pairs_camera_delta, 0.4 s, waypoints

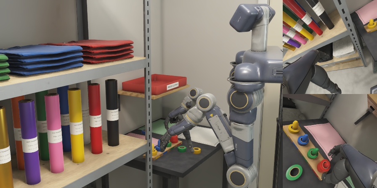R 188 199 1969, 2 97 22, -97 -4 26, 59, tips 15 10 124, 23 84 125, 6 84 125, -10 40 66, -21 39 59. L 149 225 1444, 2 98 22, 97 4 -26, 96, tips 15 12 123, 21 -106 124, 4 -106 125, -13 -107 122, -28 -104 102. Base. Camera 1490, -2 -97 -22

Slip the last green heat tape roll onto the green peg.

R: position x=+30 y=+19 z=-59 rotation rx=-0.1 ry=+0.0 rz=-0.1 grip=+3 thumb thumb_x=+0 thumb_y=-3 thumb_z=+0 index index_x=+0 index_y=+1 index_z=+0 middle middle_x=+0 middle_y=+1 middle_z=+0 ring ring_x=+0 ring_y=+0 ring_z=+0 little little_x=+0 little_y=+0 little_z=+0 | L: position x=+0 y=+0 z=+0 rotation rx=+0.0 ry=+0.0 rz=+0.0
